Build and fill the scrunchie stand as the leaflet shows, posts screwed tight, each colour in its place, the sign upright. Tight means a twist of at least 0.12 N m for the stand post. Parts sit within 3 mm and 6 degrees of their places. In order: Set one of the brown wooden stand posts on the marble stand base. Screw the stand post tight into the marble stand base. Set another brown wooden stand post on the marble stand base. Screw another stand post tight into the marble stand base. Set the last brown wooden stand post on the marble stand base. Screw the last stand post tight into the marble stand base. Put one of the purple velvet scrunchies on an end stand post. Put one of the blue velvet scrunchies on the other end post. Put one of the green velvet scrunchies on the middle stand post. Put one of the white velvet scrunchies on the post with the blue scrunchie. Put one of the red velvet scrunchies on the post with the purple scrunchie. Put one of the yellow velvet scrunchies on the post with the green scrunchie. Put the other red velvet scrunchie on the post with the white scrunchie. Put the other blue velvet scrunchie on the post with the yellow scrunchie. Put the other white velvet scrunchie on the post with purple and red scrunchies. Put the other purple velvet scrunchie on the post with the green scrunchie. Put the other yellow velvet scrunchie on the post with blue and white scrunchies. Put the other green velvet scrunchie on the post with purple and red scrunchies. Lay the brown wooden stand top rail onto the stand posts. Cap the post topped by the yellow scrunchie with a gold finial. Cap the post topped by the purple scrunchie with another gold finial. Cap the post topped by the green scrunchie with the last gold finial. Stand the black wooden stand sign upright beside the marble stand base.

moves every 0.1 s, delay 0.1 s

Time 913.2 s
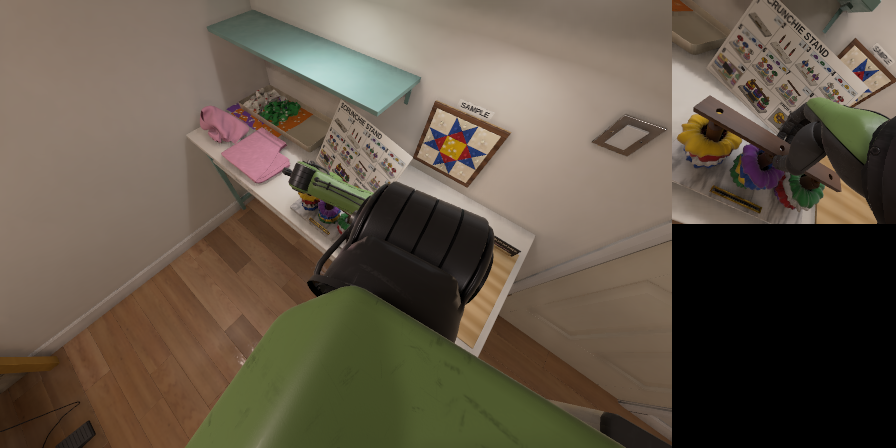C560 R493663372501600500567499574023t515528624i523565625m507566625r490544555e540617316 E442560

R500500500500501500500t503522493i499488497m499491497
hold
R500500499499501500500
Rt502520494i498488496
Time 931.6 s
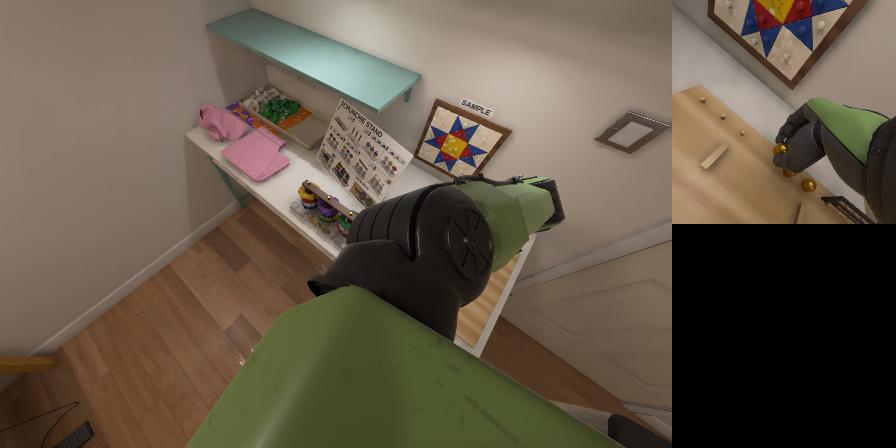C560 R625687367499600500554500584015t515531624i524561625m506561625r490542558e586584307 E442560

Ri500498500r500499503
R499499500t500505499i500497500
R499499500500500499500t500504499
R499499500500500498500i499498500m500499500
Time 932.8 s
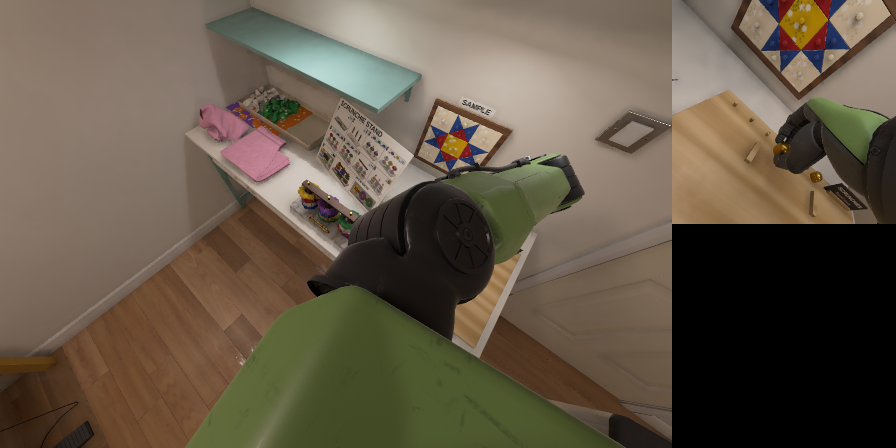C560 R604685365522598504556484582015t515531624i524561625m506561625r490541561e587576312 E442560

R455495495504501497500r500500497
R455493495503501498500m500496499
R454491495503501499500t500507498i499496499r500501497
R455489495503501499500t500506499i499497499m500497499
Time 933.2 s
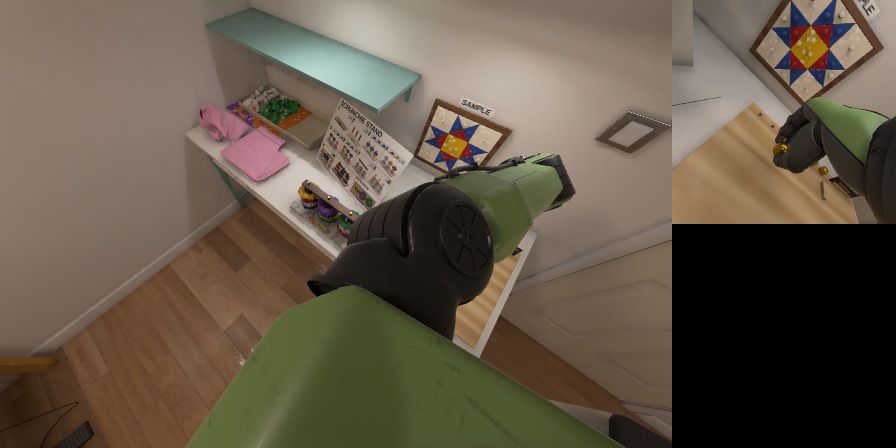C560 R584682363525596509556478580014t515531624i524560626m507561626r490541558e586578313 E442560

R456488497503501500500t500504499m500498499r500501500
R456488498503501500500t500503499i500498499r500500502
R456487500502501501500t500502499m500499499r500499503
R457486500502501502500i500499500r500499503
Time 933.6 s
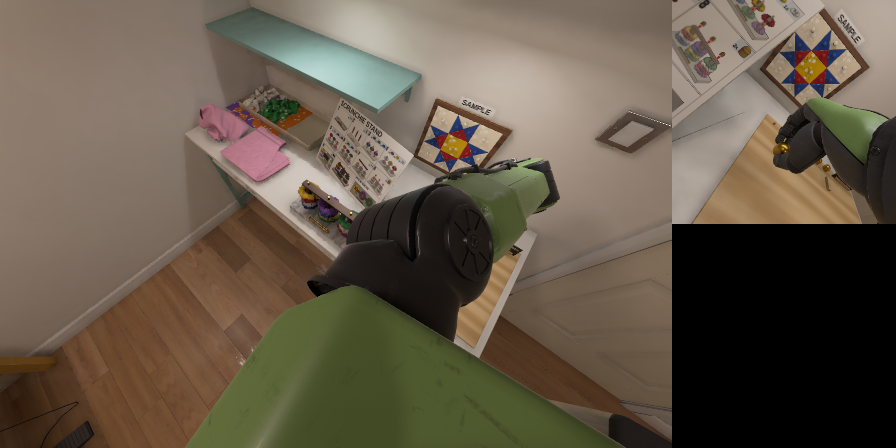C560 R565677362525596513557474578015t515530624i524560625m507561625r490542559e583582314 E442560

R457485501502500502500t500505499i499498500r500499503
R457485502501500502500t500509498i499496499m499497499r500500501
R458485504501500503500t501510498m499496499r500501498
R459485504501499504500i499495498
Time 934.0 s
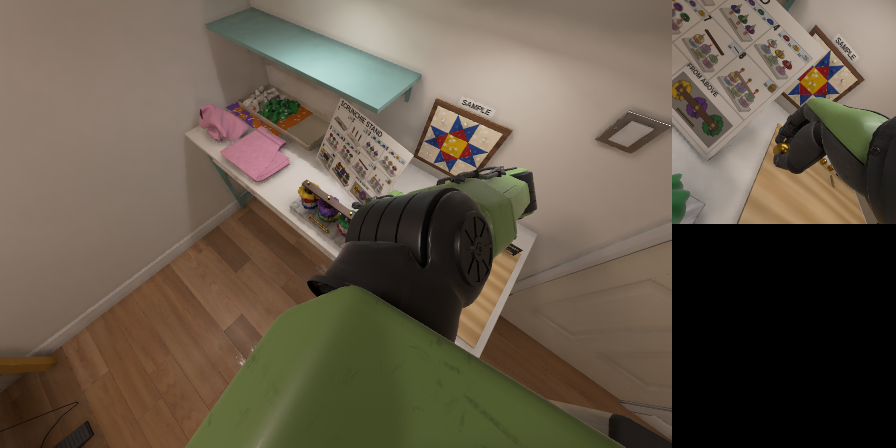C560 R547670363522596516558474577014t515531624i524560626m506561625r490541560e579588315 E442560

R459484505500499504500t501507499r500501497
R459484506500498504500t500505499i499496499m500497499
R458484509500498504500t500504499i500497499m501498499
R459485511499497504500t500503499i500498500r500500501
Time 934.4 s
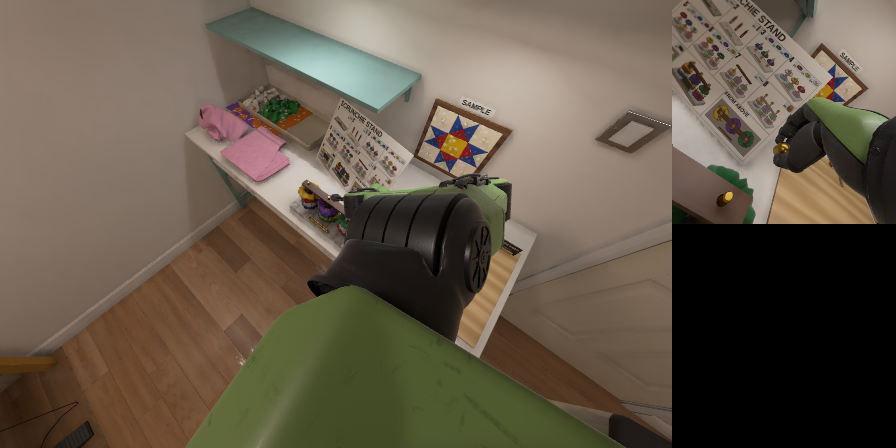C560 R529664366517597517558477578014t515531624i524560625m506561625r490542557e573595316 E442560

R459486512499497504500m500499499r500499502
R459486513498496505500t500502499i499499500m500499500r500499503
R459486514498495505500r500499503
R459486514498495505500m500499500r500499503
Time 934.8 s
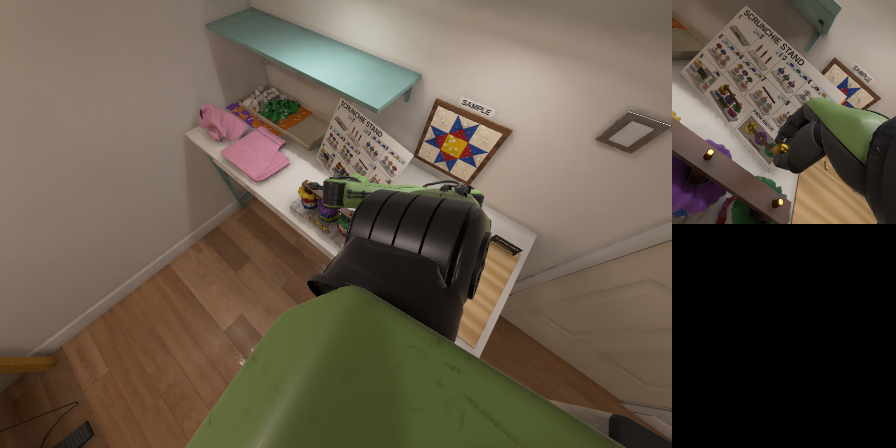C560 R511658372510598515555482582016t515530624i524560626m506561626r490541560e563604318 E442560

R458487515498494505500t500502500r500499503
R459488515497494504500t500503499
R460490516497493504500t500504499
R460491518497492504500r500501499
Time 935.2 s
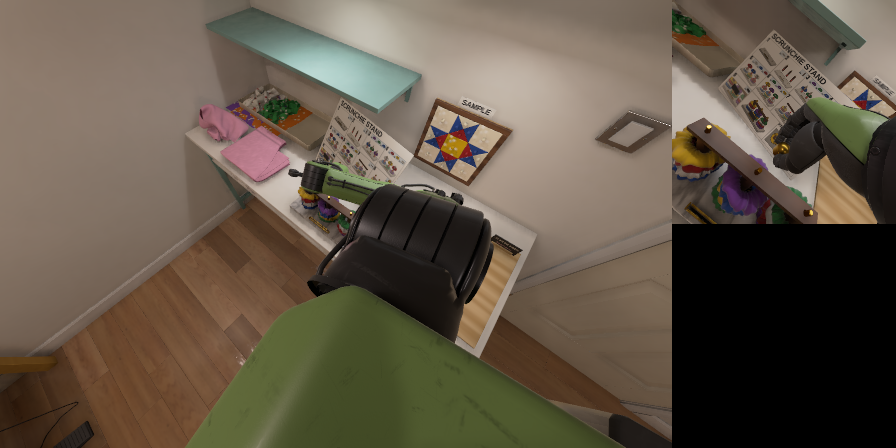C560 R494653378503599511548489587016t515530624i524560626m506561626r490540563e549610320 E442560

R461494519496491503500m500498499
R463498518495491502500t500505499i500498499
R468503517495491501500i500497499r500500499
R474506515496492500500r500500498
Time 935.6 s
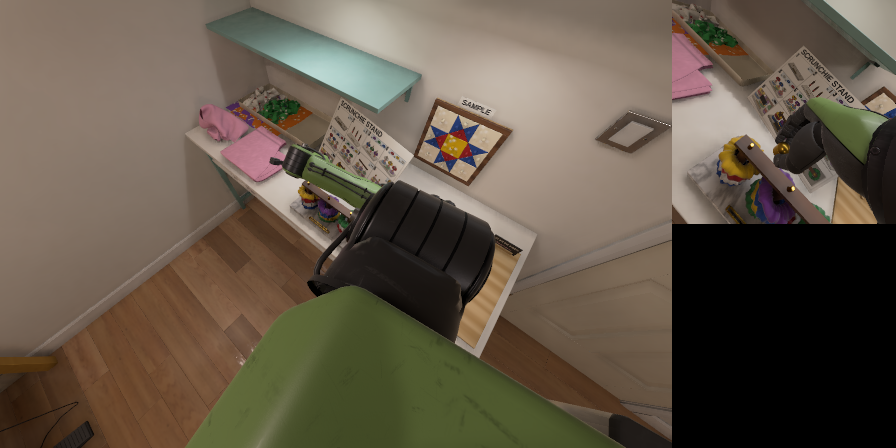C560 R478652386499600504537496593015t515531624i524560626m506561626r490541562e534614322 E442560

R481507512497494500500t500506499m500497499
R488507508497496500500r500500498
R493505504498497500500t501505499
R497502501t500504499m500498499
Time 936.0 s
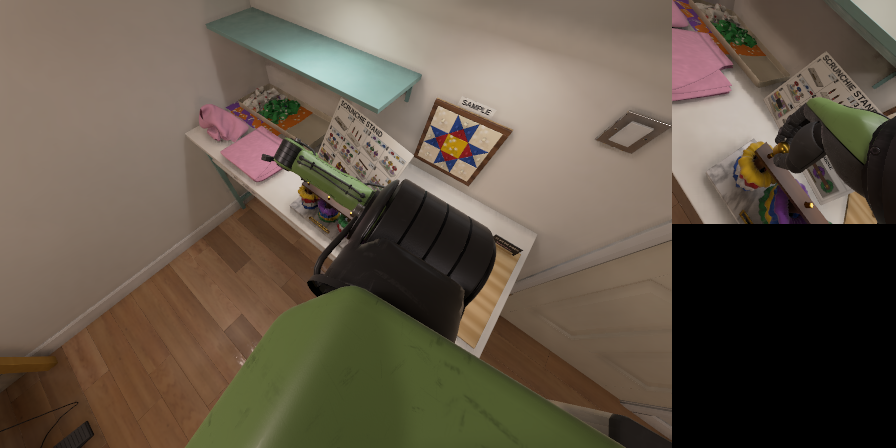C560 R472655389500600500530501595015t515531624i524560626m506561626r490541560e526615323 E442560

Rt500503499i499498499r500500501
Rt500502499m500499499
Rt500502500i499499500r500500502
Rt500504500r500500502
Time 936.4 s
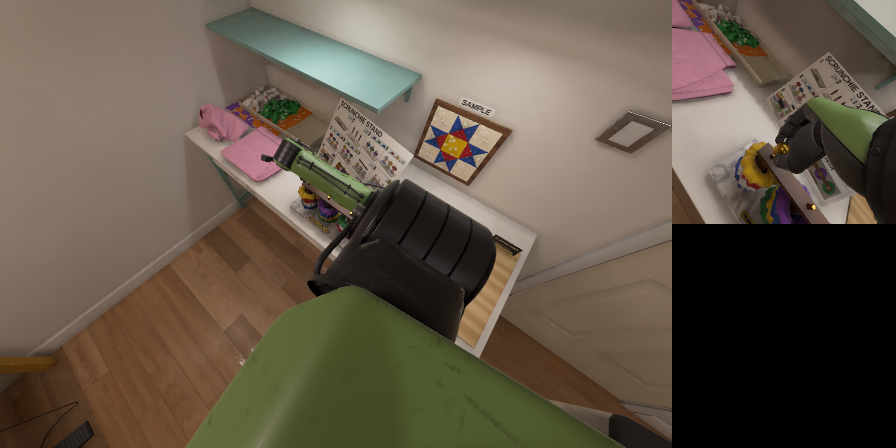C560 R472655389499600500530500595016t515530624i524560625m506561625r490541561e526615323 E442560

Rt501508498i499497499m500497499r500500501
Rt501506498r500500498
Rt500504499i500497499m500498500
hold
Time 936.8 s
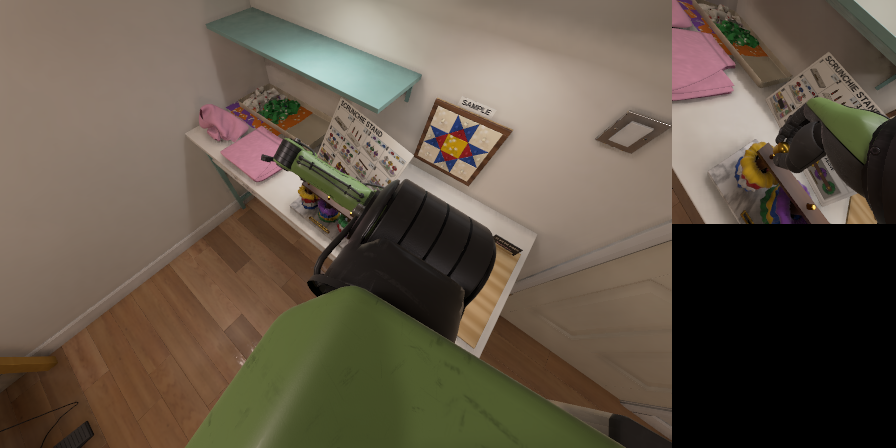C560 R472655389499600500530500595015t515531624i523560625m506561625r490541560e526615323 E442560

hold
R501501500r500500501
R501503500m500498499
R502505500500501501500t500503499i499498499
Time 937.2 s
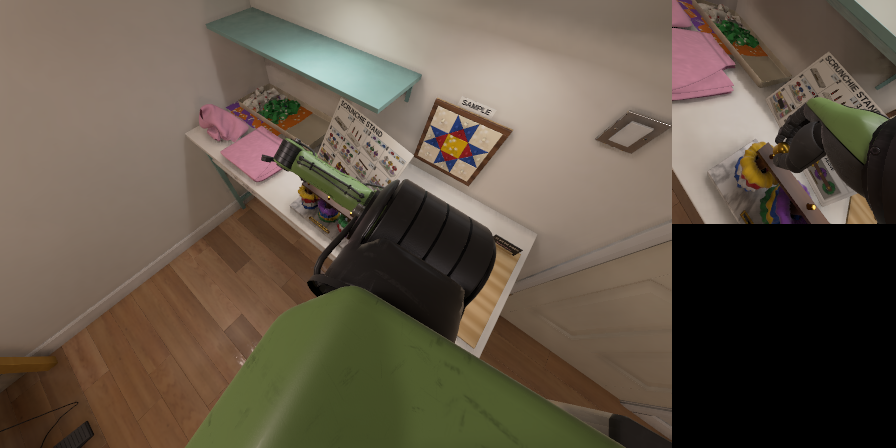C560 R472656389499600500530500595015t515531624i524560626m506561626r490541560e527615323 E442560

R502506500500502501500t500502499r500500501
R502506500i500499500m500499500r500500502
R501506500500501501500
R501505500500501501500t500505499i500498500m500498499
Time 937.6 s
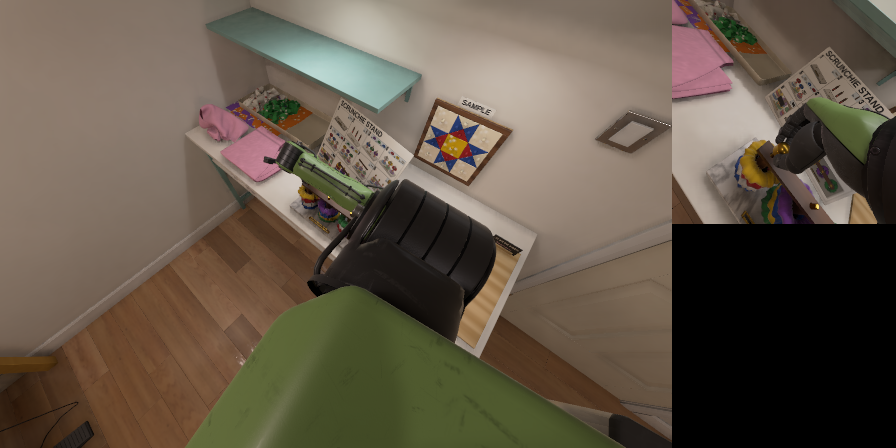C560 R473659389498600500532501595016t515530624i524561626m506561626r490541562e527616322 E442560

R501504501i499497499r500500499
hold
Rt500504499i499498499
hold
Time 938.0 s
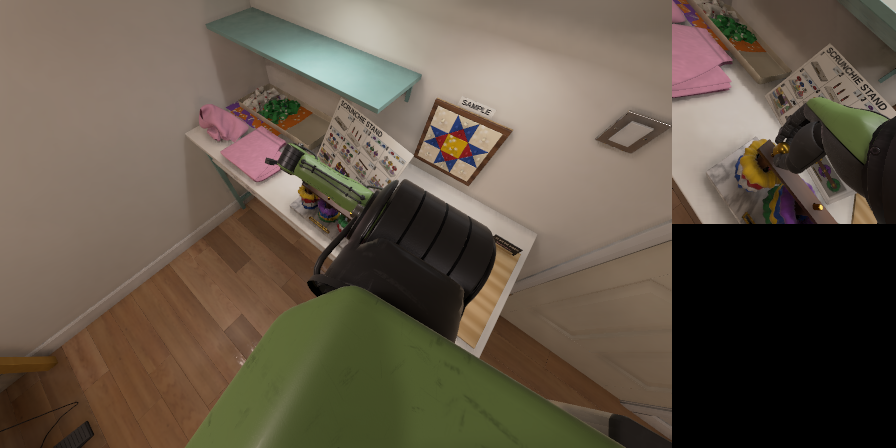C560 R473660390498600500532501595015t514531624i524560625m506561625r490541561e527616322 E442560

hold
hold
Rt501505499
Ri500497499r500500499
hold
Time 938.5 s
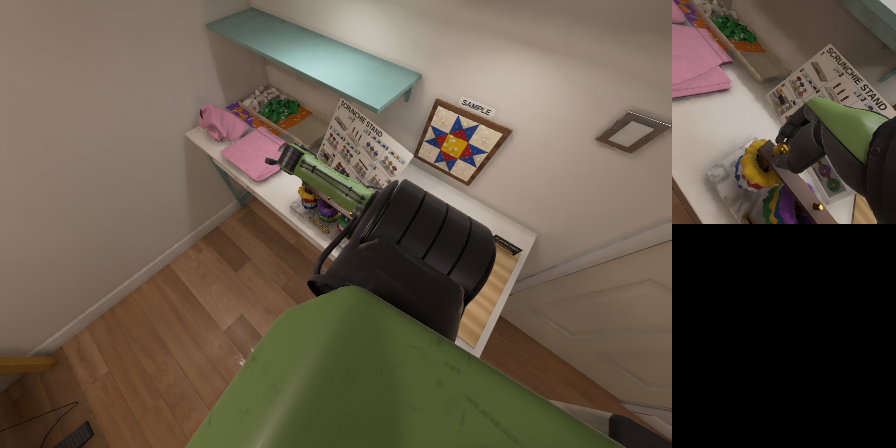C560 R473660390498600500532501595015t515531624i524560625m506561625r490541561e527616322 E442560

Rt500505499
hold
hold
Rt500504499
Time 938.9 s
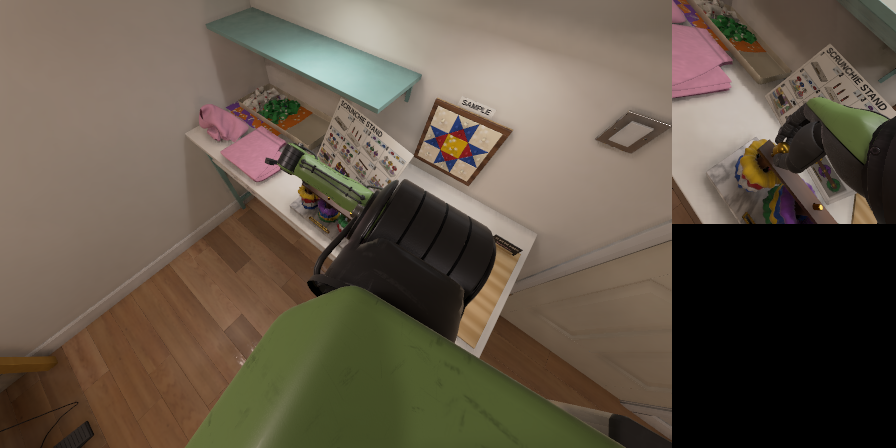C560 R473660390498600500532501595015t515531624i524560625m506561625r490541560e527616322 E442560

R499500499
hold
Ri499498499
hold
Ri499498500
Rt500505499
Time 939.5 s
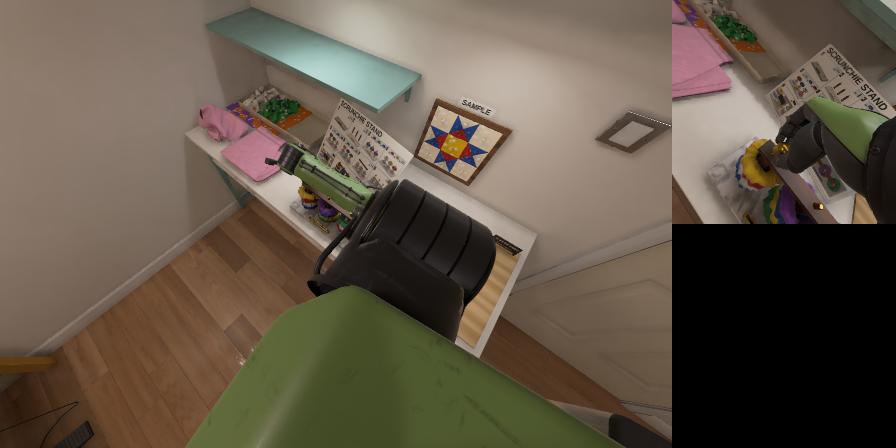C560 R473660390498600500532501595015t515531624i524560625m506561625r490541560e527616322 E442560

Rt500506498i499497499m500497499
Rt500505499
Rt500504499i500498499m500498499
Rt500505499
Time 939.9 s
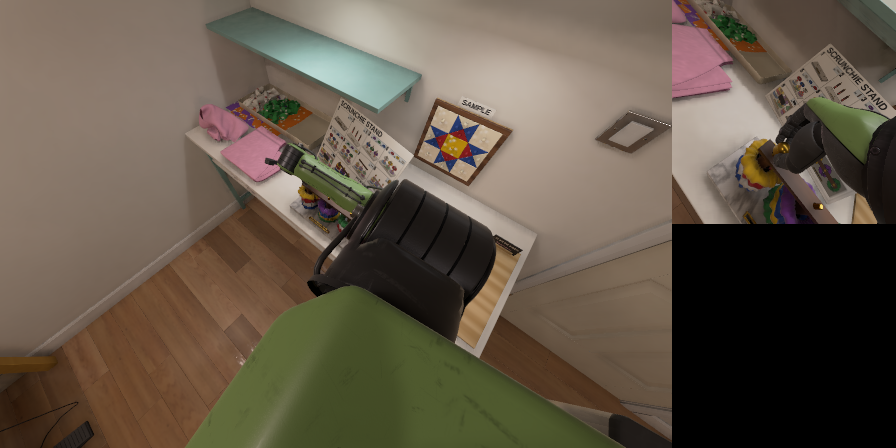C560 R473660390498600500532501595015t515531624i523560625m506561625r490541560e527616322 E442560

Ri500497499m500497499
R500500500t501506498r500501499
R500503500e500503500
R500506500
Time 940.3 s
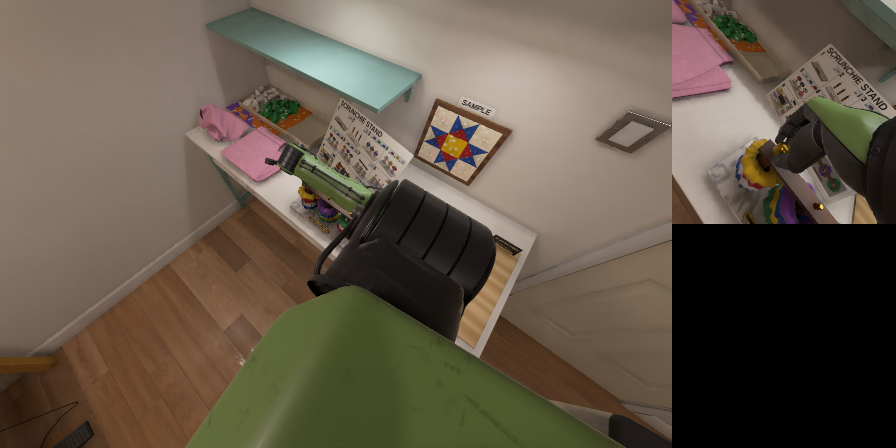C560 R473660390497600500532501595014t515531624i524560625m506561625r490542559e527616322 E442560

R500505499t500507498i499496499r500500499e500505500
Rt500510498i499495499m500495498r500500498
R500500500t500511497
Rr500501498
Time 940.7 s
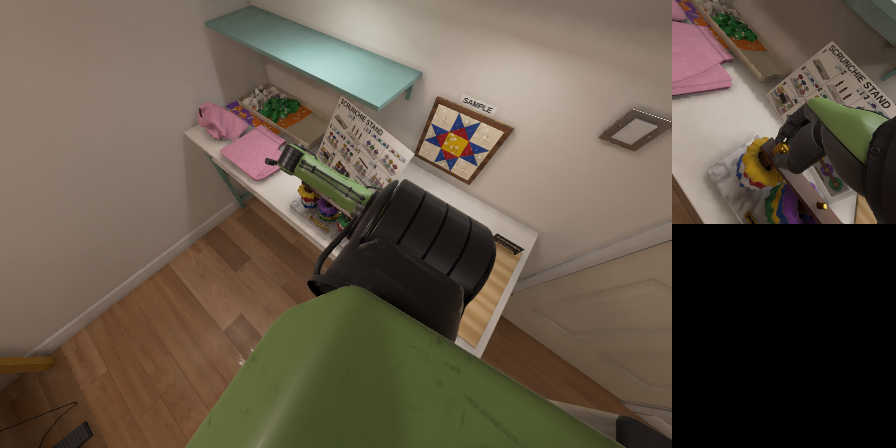C560 R473660389498600500532501595014t515531624i524560625m506561625r490542558e527616322 E442560

Rt500508498m500496499
Rt500506499i499497499m500497499
R500502500t500505499
R500506500t500504499i499498499m500498499r500499501e500507500
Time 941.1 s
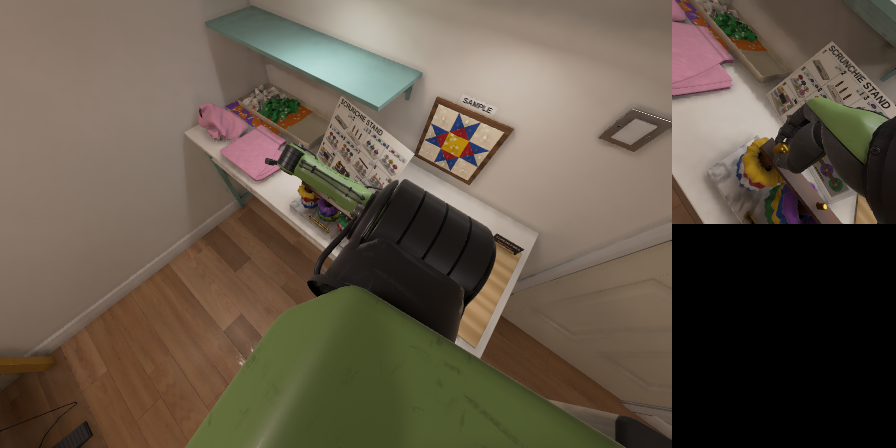C560 R473660390497600500532501595014t514531624i524560625m506561626r490543557e527616322 E442560

R500509499t500503499i500499499r500499502
R500507500i500499500m500499500r500499503e500508500
Rr500499504
Rt501507499i499498500m500499500
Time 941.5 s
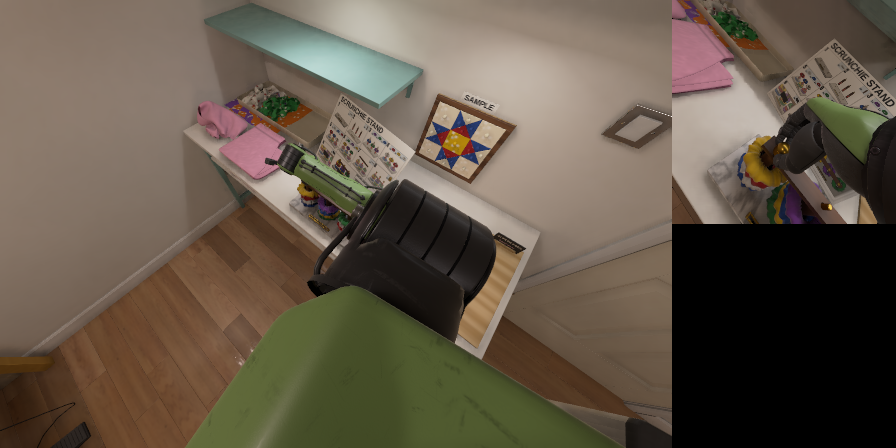C560 R473659390497600500532501595015t514530624i524560625m506560625r490542560e527616322 E442560

R500502500m500498499r499500500
Rt501506499
Rt501504499m500499500
R500503500t500503499i500499500
R500504500r501500501
R500505500t500502500r501499502
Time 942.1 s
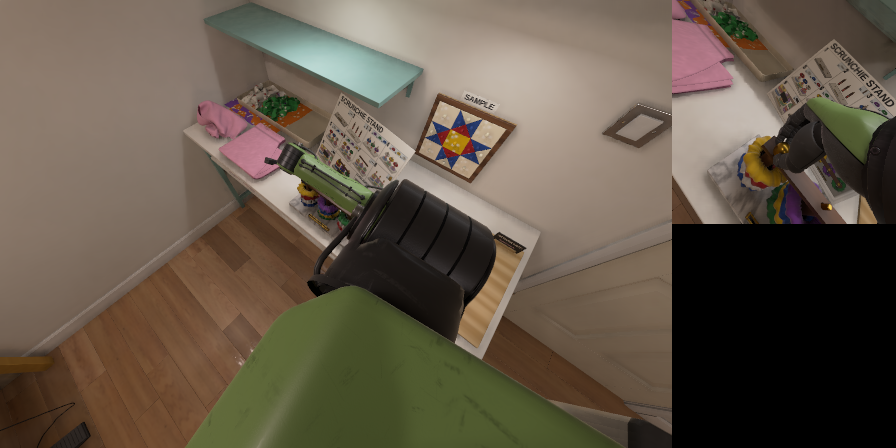C560 R473659390497600500532501595015t514530624i524559625m506560625r489542560e527616322 E442560

Rr501499503
hold
Ri500501500r500500502
Rt501502499m500501500
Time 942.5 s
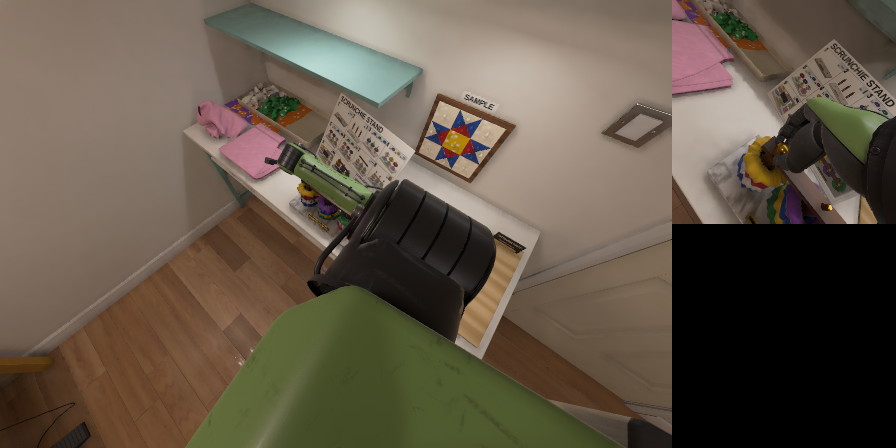C560 R473659390497600500532501595015t514529625i524559625m506560625r490541563e527616322 E442560

hold
R500503499r500500501
R500500499t501504499
R500498500t501508499i500499500m500498500r500500499e500496499
R500497500i500498499r500500497
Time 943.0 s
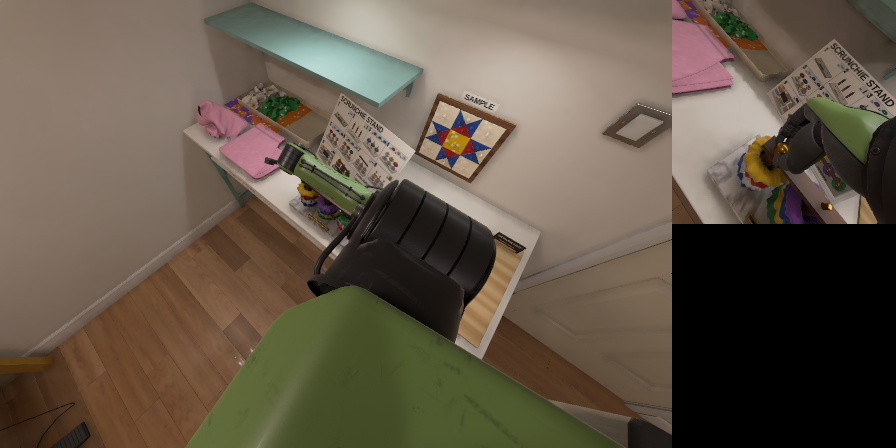C560 R473659390498600500532501595016t515530624i524560625m506561625r490541564e527615322 E442560

Rm500497499
Rt500505498m500498499r500500497
Rr500501498
Rt500503499i499498500r500501499
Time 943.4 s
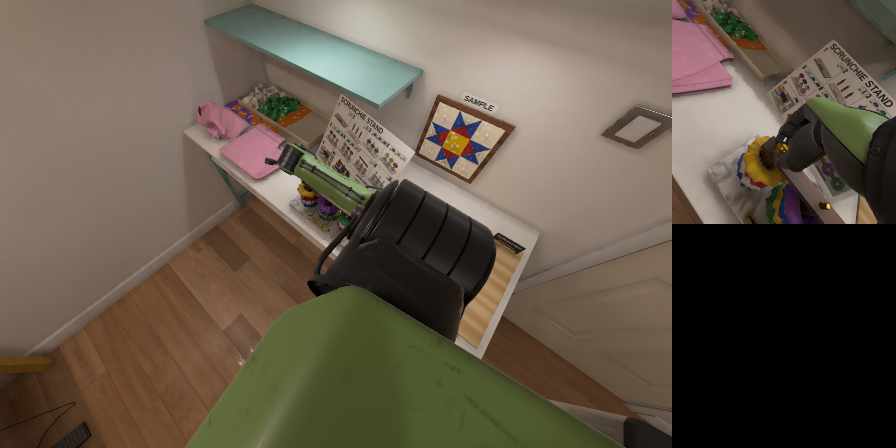C560 R473660390498600500532501595015t515531624i524560625m506561626r490541561e527616322 E442560

Rr500500501
R500496500t500506499i499497500e500495500
R500490500r499500500e500489500
R500487500t500505499i500498499r500500499e500486500
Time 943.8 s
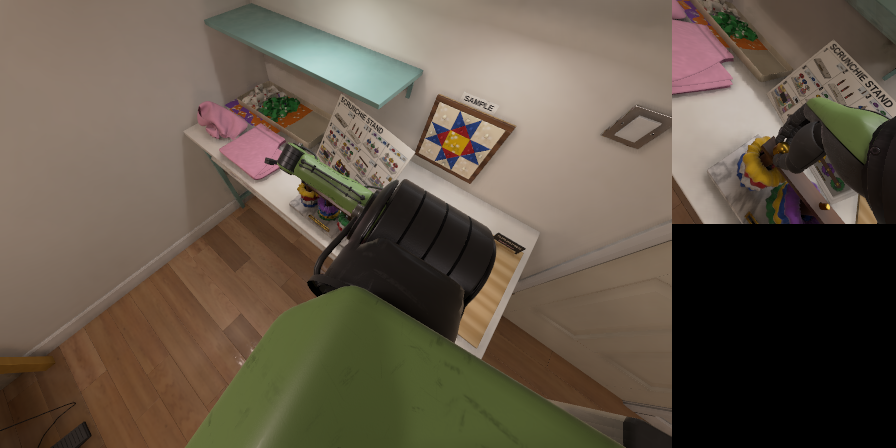C560 R473660390498600500532501595015t515531624i524560626m506561625r490541561e527615322 E442560

R500491499t500504499
Rt500503499m500499499r500500501
Ri500499500m500499500
Rt500502500r500500502
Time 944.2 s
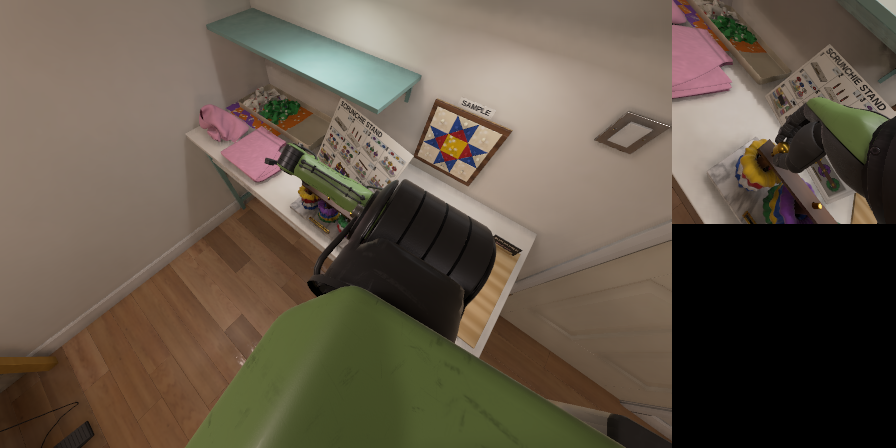C560 R473660389498600500532501595015t515530624i524560625m506561625r490541560e527616322 E442560

Rt500504499i499498500
Rm500498499
R500501500t500503499
R500507500i500498499e500505500
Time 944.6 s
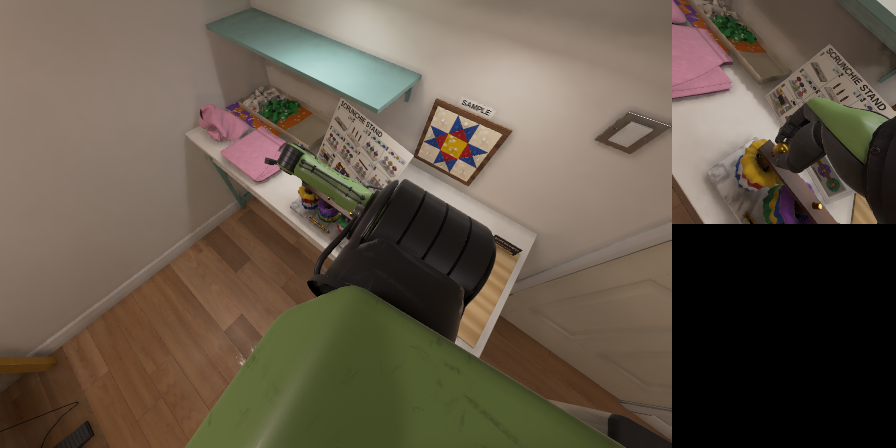C560 R473659390498600500532501595015t515531624i524560626m506561626r490541562e527616322 E442560

R500512500t500502499i500499499r500500501e500512500
R500512499t500502500e500513500
R500506500t500503500
R500501500t500507499i499497500m500497499
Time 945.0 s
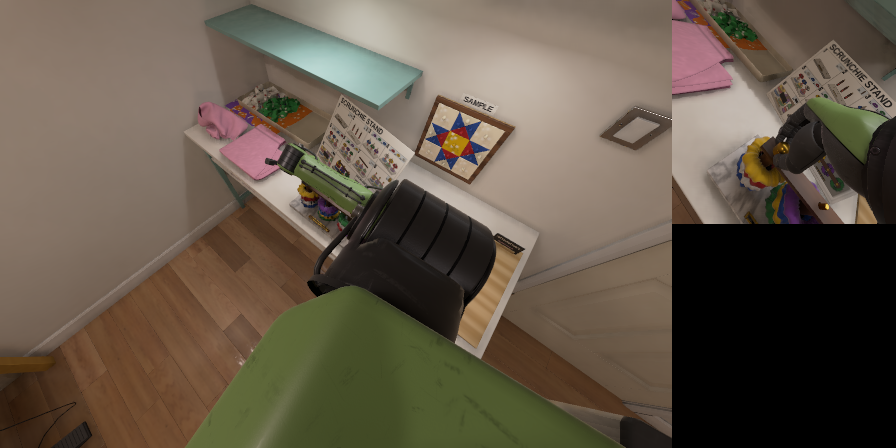C560 R473660389498600500532501595016t515530624i524560625m506561625r490541563e527616322 E442560

Rt500508498i499497499r500500498
Rt500506498r500500497
Ri500497499
Rt500504499i500498500m500498500r500500499
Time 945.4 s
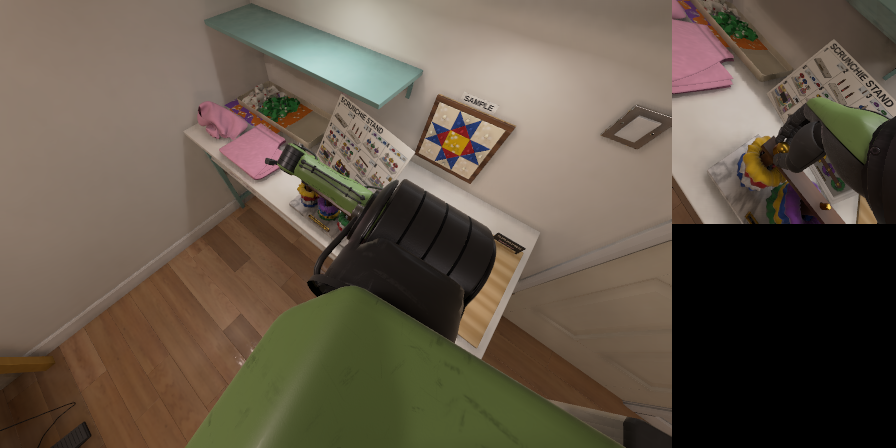C560 R473660390498600500532501595015t515531624i524560625m506561625r490541561e527616322 E442560

R500503500t500503499r500500501e500504500
R500508500e500508500
R500510500r500500502
Re500506499
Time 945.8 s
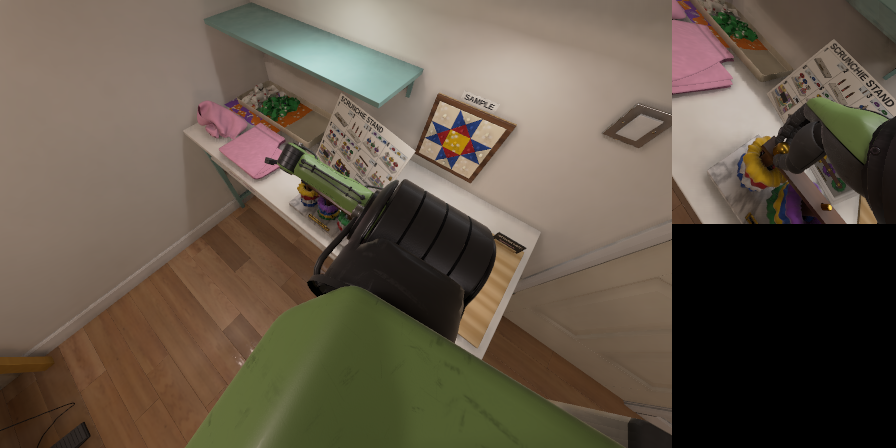C560 R473658391497600501532500595015t515529624i524559625m506560625r490541561e527616323 E442560

Rr500499502
hold
R500509499
hold
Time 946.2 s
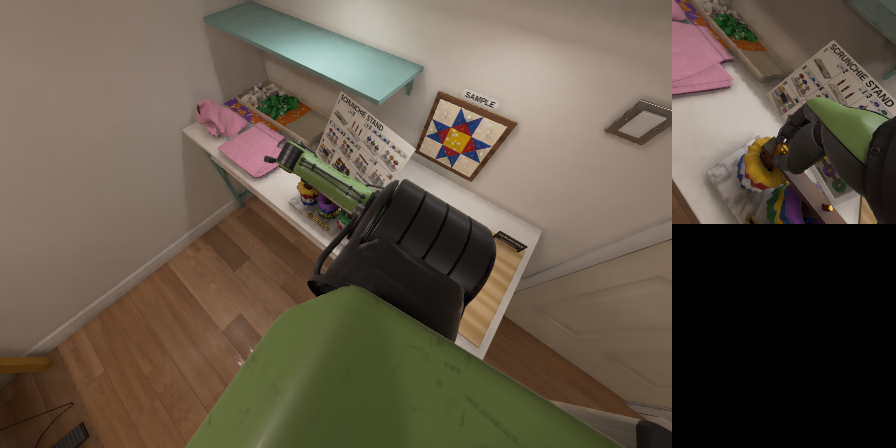C560 R473658391497600501532500595015t515529624i524559625m506559625r490540563e527616323 E442560

Rr500501499
R500506499e499498497
R500501499e499494497
R500498499e499492498
hold
Rt500503500m500499499
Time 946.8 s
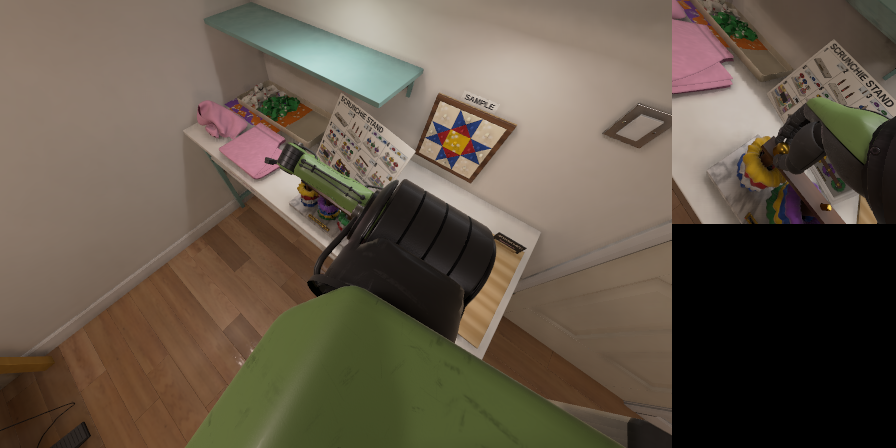C560 R473660389498600500532501595015t515529624i524559626m506560626r490541562e527616322 E442560

Rr500499501
hold
hold
Rr500500501
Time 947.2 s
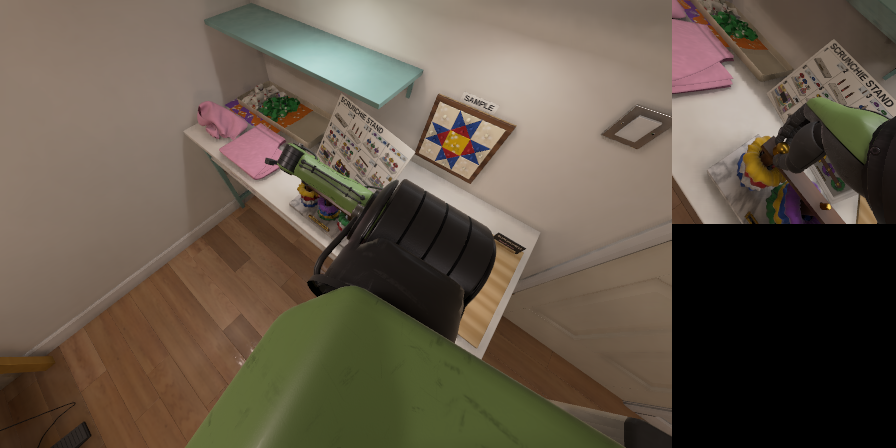C560 R473660389498600500532501595016t515530625i524560626m506560625r490540563e527616322 E442560

R500501500
R500502500t500502499
Rr500500501
hold
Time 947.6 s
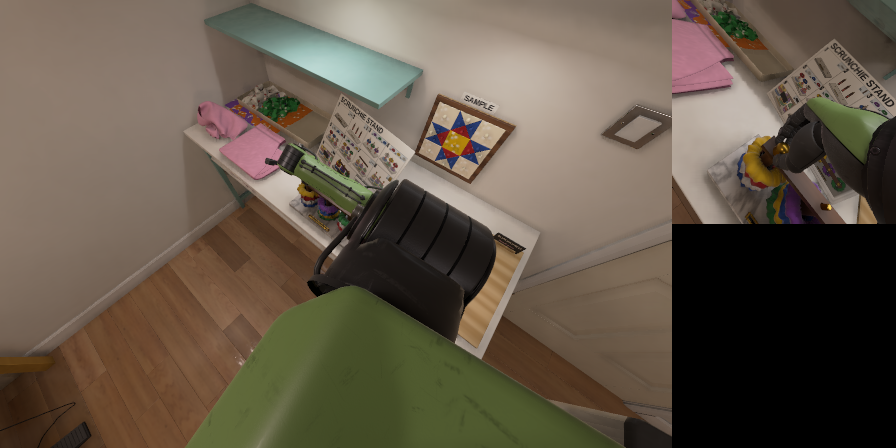C560 R473660390497600500532501595016t515529625i524560626m506560625r490540564e527616322 E442560

hold
Rm500499500
Rt500501500i500499500
Rt500499500i500501500m500501500
Rt500498500i500502500m500502500
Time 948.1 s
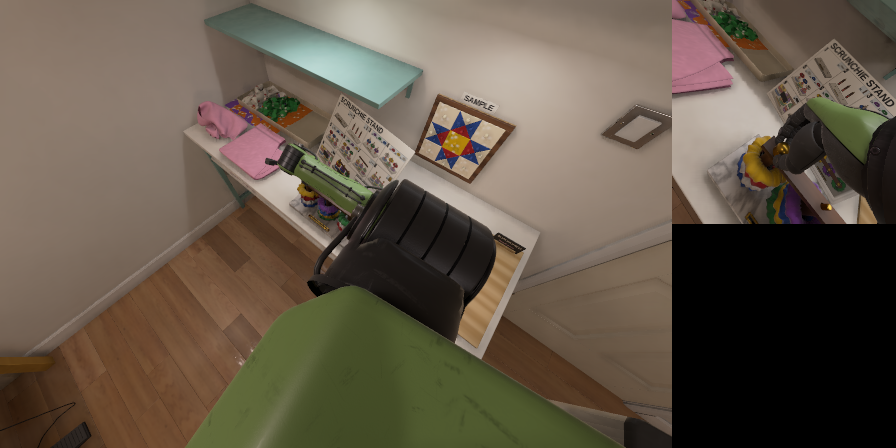C560 R473660390497600500532501595016t515529624i524559626m506560625r490540565e527616322 E442560

Rt500497500i500504500m500504500
Rt500496500i500505500m500505500
Rt500494500i500513500m500510500
Rt500496500i500513500r500500501
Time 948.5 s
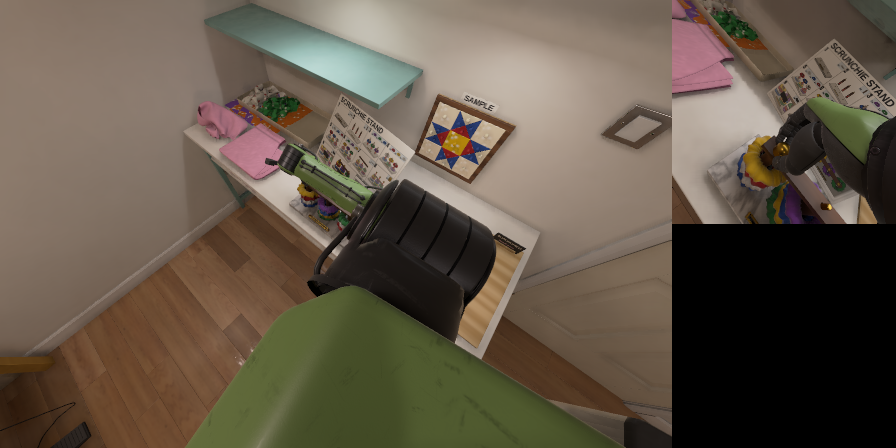C560 R473660390497600500532501595023t515525624i524562625m506565625r490540565e527616322 E442560

Ri500513500m500505500
Ri500504500r500500501
R499500500i500498500
Ri500496500
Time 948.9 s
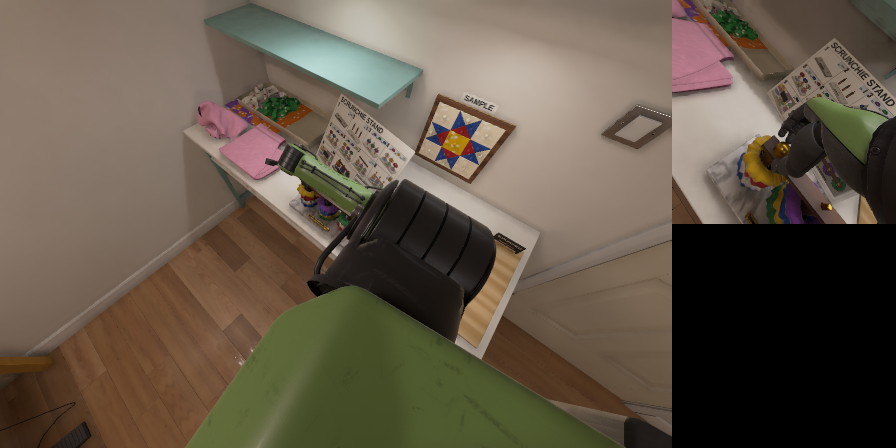C560 R473660390498600499532501595036t514522624i524575625m506571625r490540566e527616322 E442560

hold
hold
R500498500i500499500
R500492500e500494500
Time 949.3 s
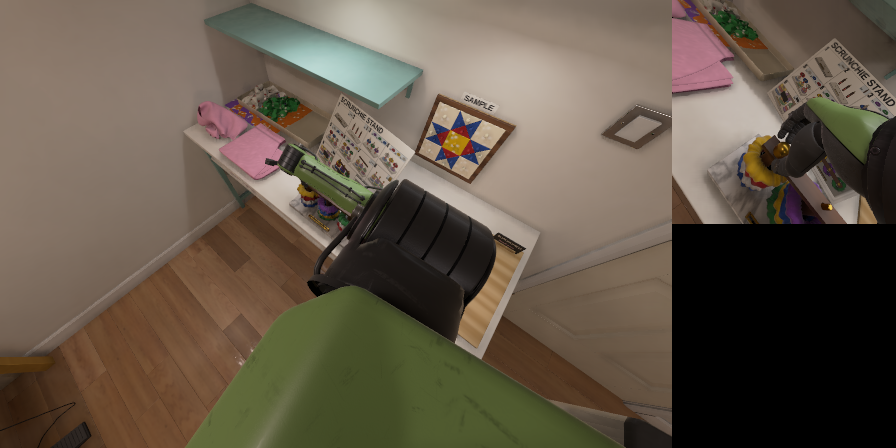C560 R473660390497600499532501595034t514522624i524571625m506571625r490540566e527616322 E442560

R500484500e500485500
R500478500e500479500
R500479499t501501500e500478500
R500484499e500483499
